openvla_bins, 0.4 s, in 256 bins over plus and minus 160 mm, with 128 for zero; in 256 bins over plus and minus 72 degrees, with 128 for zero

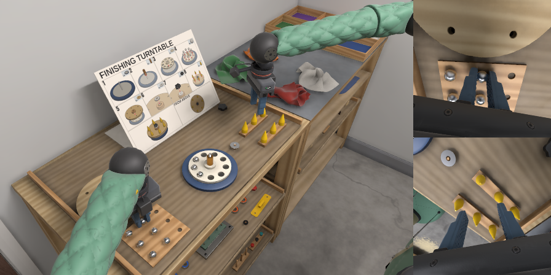R 169 -106 1056, 0 74 67, -28 -64 71, 48. L -172 221 845, 0 75 66, 76 -43 48, 17. Camera 761, 0 -74 -67

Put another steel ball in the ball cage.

128 128 128 128 128 128 111 138 110 123 128 128 128 0
